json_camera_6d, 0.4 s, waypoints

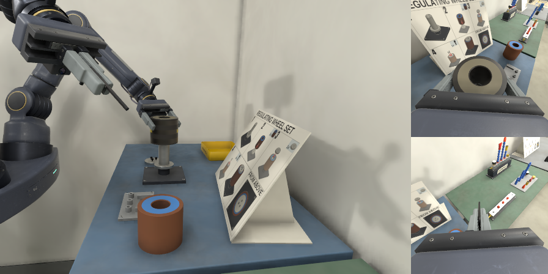R -151 -75 357, 68 69 -24, -48 17 -86, 4. L -143 -44 894, 56 68 -48, -73 12 -68, 100. Base. Camera 363, 4 -97 -23
{"right": {"position": [-0.151, -0.075, 0.357], "rotation": [0.554, -0.701, -0.450, -0.480, 0.173, -0.860], "gripper": 0.004}, "left": {"position": [-0.143, -0.044, 0.894], "rotation": [0.399, -0.728, -0.557, -0.728, 0.118, -0.676], "gripper": 0.100}, "base": [0.000, 0.000, 0.000]}

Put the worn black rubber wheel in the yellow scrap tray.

{"right": {"position": [-0.152, -0.075, 0.357], "rotation": [0.554, -0.701, -0.450, -0.479, 0.173, -0.860], "gripper": 0.000}, "left": {"position": [-0.105, -0.096, 0.942], "rotation": [0.432, -0.746, -0.506, -0.637, 0.145, -0.757], "gripper": 0.090}, "base": [0.000, 0.000, 0.000]}
